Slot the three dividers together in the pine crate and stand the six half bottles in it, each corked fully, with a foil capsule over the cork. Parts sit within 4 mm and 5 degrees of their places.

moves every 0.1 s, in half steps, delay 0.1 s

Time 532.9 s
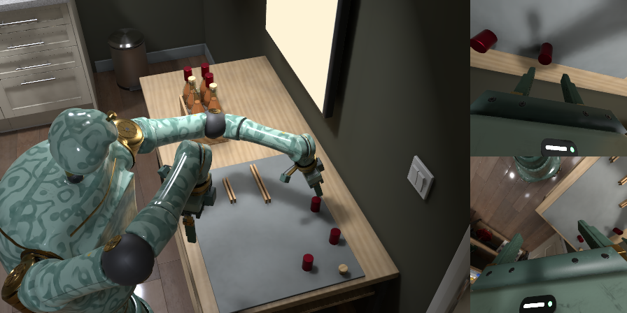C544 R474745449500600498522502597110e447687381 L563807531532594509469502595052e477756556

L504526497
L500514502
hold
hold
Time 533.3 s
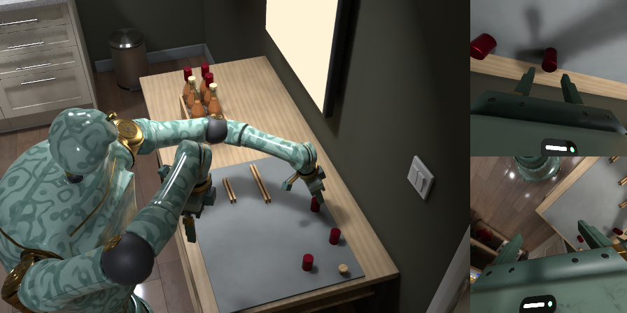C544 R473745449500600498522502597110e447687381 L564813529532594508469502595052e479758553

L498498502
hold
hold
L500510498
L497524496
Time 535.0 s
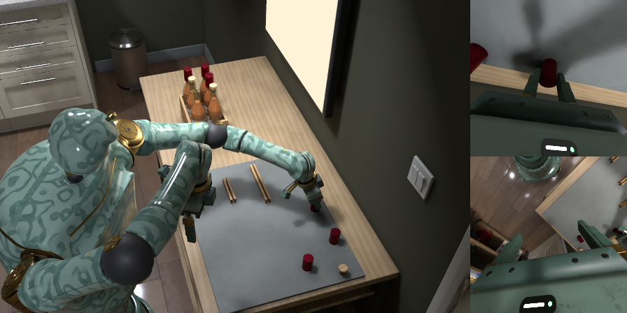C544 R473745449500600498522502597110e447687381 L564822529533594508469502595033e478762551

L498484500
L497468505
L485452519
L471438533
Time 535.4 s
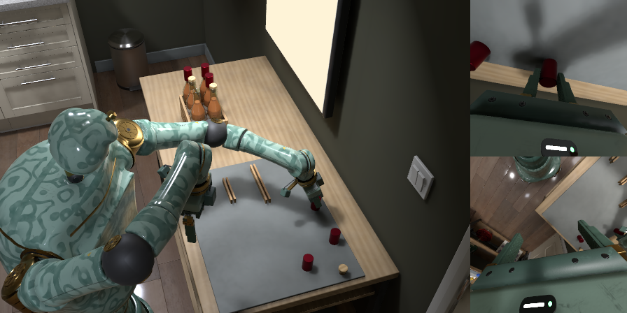C544 R473745449500600498522502597110e447687381 L564819530533594509470502595033e478761553

L454434551
L442434563
L437438570
L437442572
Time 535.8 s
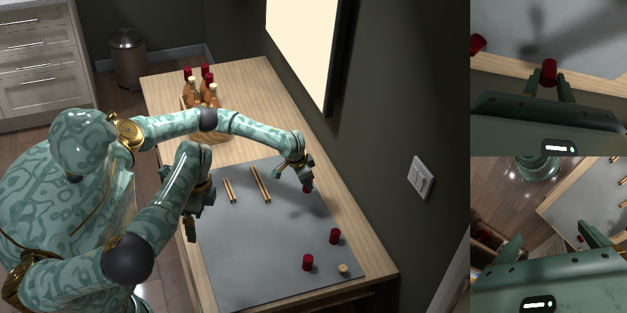C544 R473745449500600498522502597110e447687381 L555805540534594509470502595033e470755566

L437446572
L437448572
L437448570
L436450572
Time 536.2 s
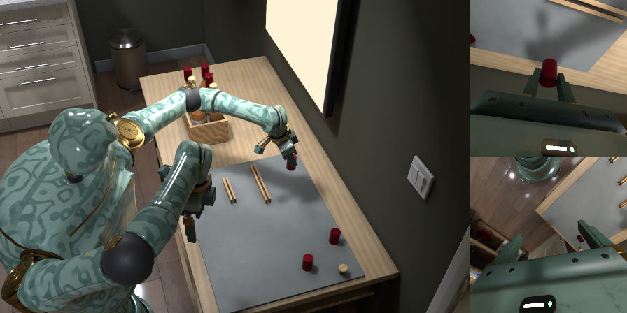C544 R473745449500600498522502597110e447687381 L542793555534594509470502595033e456745580

L436450572
L436448572
L432448575
L432450573
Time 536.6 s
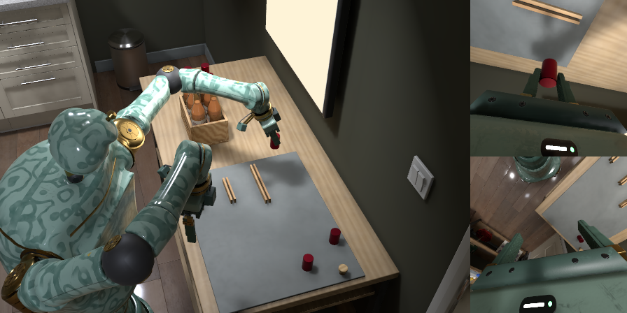C544 R473745449500600498522502597110e447687381 L528782570533594509470502595033e440734588

L434450573e421456512
L435452570e426466507
L435454570e429470502
L434454573e435474499
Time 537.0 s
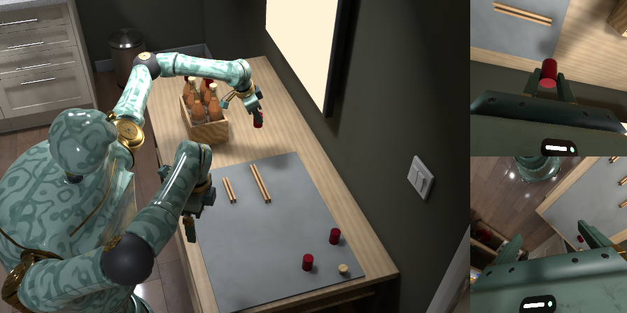C544 R473745449500600498522502597110e447687381 L514772585533594508470502595033e423724591

L433456571
L431456571
L429456571
L432458573
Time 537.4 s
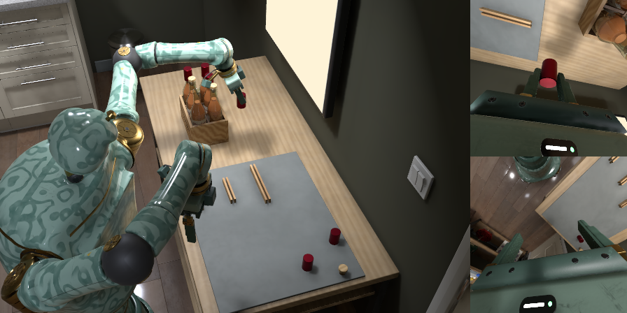C544 R473745449500600498522502597110e447687381 L500763601533594508470502595033e408718590

L432462573
L433468569e462500492
L439476559e471506495
L448486552
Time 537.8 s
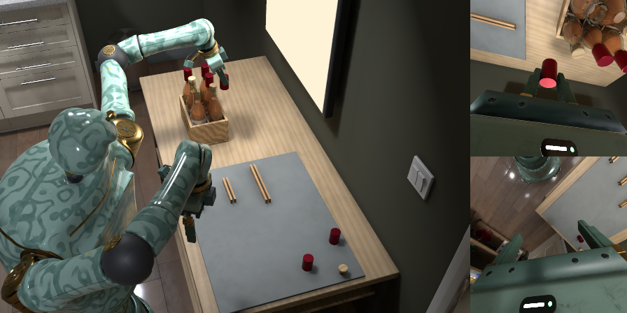C544 R473745449500600498522502597110e447687381 L485754616533594508470502595033e398716588

L464502537
L478516524
L490524512
L494522503
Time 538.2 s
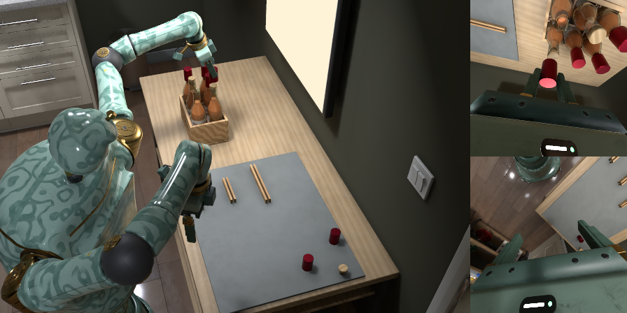C544 R473745449500600498522502597110e447687381 L477754625533594508470502595033e395718588

L498512500
hold
hold
L500504500
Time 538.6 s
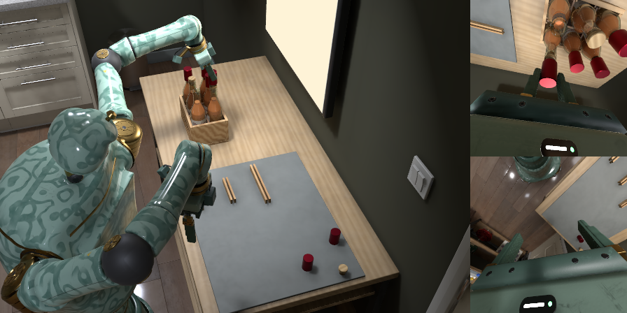C544 R473745449500600498522502597110e447687381 L476758626533594508470502595033e394719588

L502508500
L502508500
L500506500
L500506500
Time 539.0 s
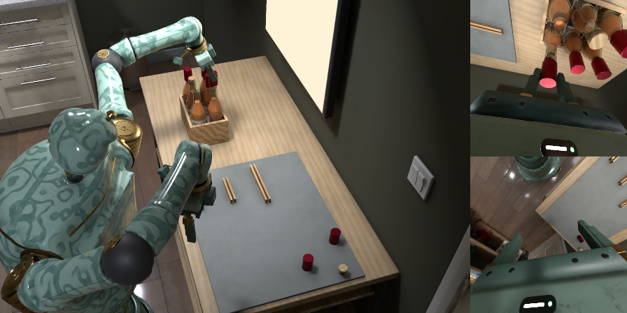C544 R473745449500600498522502597110e447687381 L477759626533594508470502595033e394720588

L500508500
L498508500
L498506500
hold
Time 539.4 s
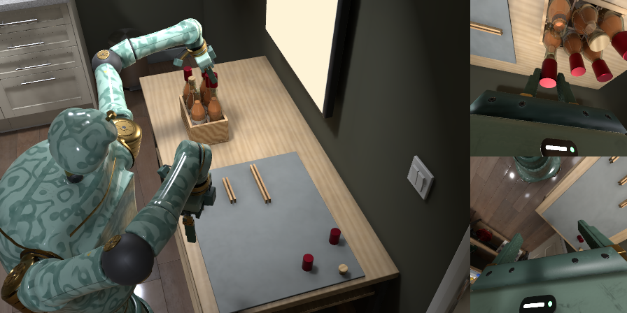C544 R473745449500600498522502597110e447687381 L477761626533594508470502595033e394720588

hold
hold
L500510500
L500520500
L500528500
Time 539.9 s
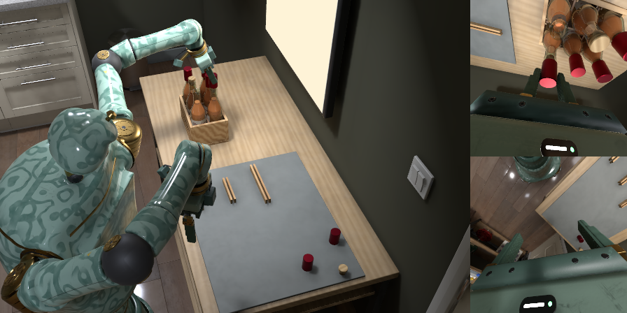C544 R473745449500600498522502597110e447687381 L477762626533594508469502595033e394720588

L498530498
L498530498
L498528500e498516502
L498524500
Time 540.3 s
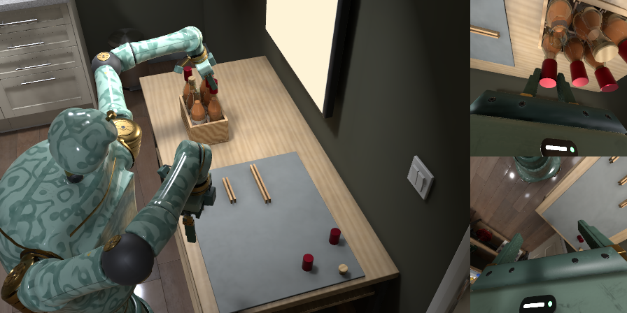C544 R473745449500600498522502597110e447687381 L477769626533594508470502595033e393722588

L500516500500500500519
L500506500
hold
hold
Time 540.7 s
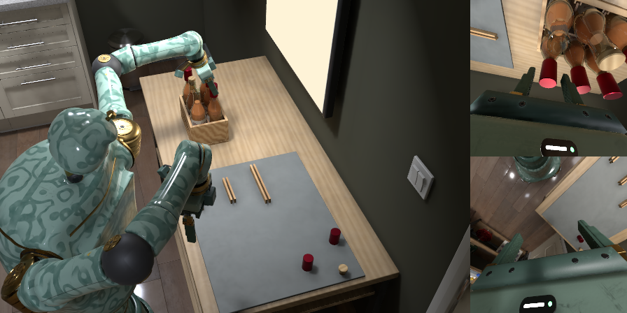C544 R473745449500600498522502597110e447687381 L477772626533594508470502595052e393725588

hold
L498486498
L499468496
L506452487
L514446473
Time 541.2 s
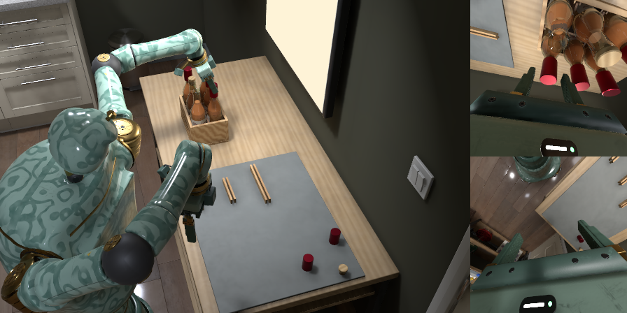C544 R473745449500600498522502597110e447687381 L477769626533594508470502595052e393723588

L530454450
L542470430e516484501
L550488416e523490504
L555500409e531490505
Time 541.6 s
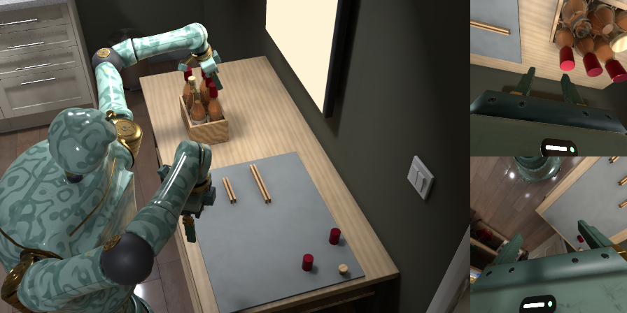C544 R473745449500600498522502597110e447687381 L482760615533594509469502595052e395718588

L555508407e536492506
L552514406e542496507
L550518406e546500508
L550522404e556506508
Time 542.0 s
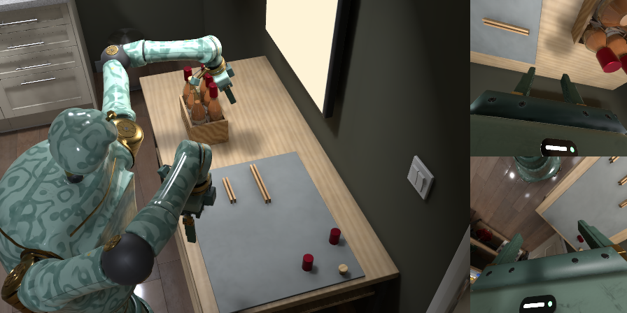C544 R473745449500600498522502597110e447687381 L494761596533594509469502595052e403716589

L550524404
L546526405
L546526403
L546526405
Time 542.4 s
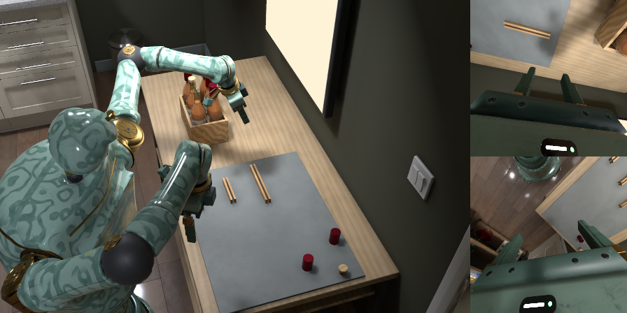C544 R473745449500600498522502597110e447687381 L505767575532594509469502595052e416718591

L547526407
L545528407
L544530405
L544532405
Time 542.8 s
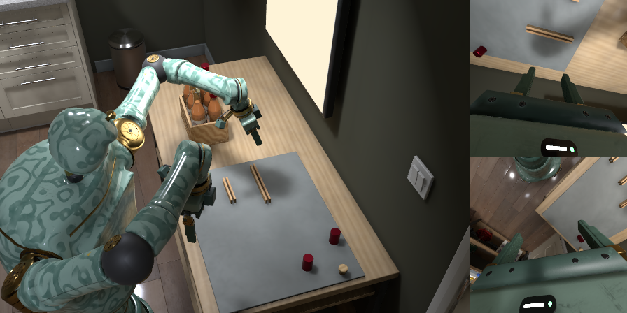C544 R473745449500600498522502597110e447687381 L515773555532594509469502595052e435728589

L543532407
L541532408e583560453
L541532408
L543528407
